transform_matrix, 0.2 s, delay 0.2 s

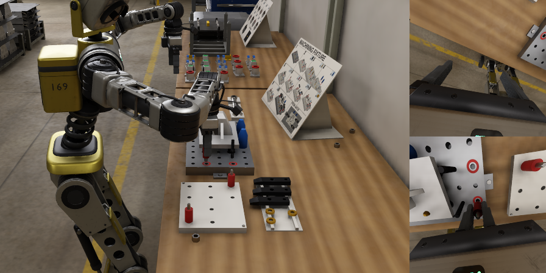R 340 -206 73, 0 0 -100, -9 -100 0, 19. L 322 321 182, 0 0 -100, 0 -100 0, 110. Base. Camera 58 -1453 690, 20 89 -41, 98 -21 2
right matrix: 0.996 -0.092 -0.001 0.340 -0.092 -0.996 0.001 -0.206 -0.001 -0.001 -1.000 0.073; gripper: 0.019
left matrix: 1.000 0.000 0.000 0.322 0.000 -1.000 0.001 0.321 0.000 -0.001 -1.000 0.182; gripper: 0.110
base: 0.000 0.000 0.000

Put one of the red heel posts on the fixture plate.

right matrix: 0.996 -0.091 0.000 0.341 -0.091 -0.996 0.001 -0.206 0.000 -0.001 -1.000 0.064; gripper: 0.000
